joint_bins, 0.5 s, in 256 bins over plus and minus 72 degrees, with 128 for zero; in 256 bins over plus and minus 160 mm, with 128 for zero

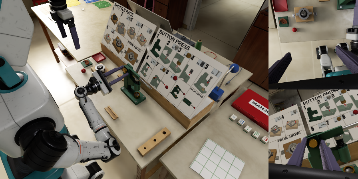R joints 33 7 -70 112 -52 -86 97, 533 -3 192, 100 -7 0, -6 -87 -50, 38. L joints -23 141 50 102 138 -93 45, 379 225 343, 0 0 -100, 0 -100 0, 128. Torso joints 301. Base. Camera 107 -556 833, 44 49 -75, 74 -67 0

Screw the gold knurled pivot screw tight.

128 128 128 128 128 128 128 59 128 128 128 128 128 128 128 255 128 128 128 128
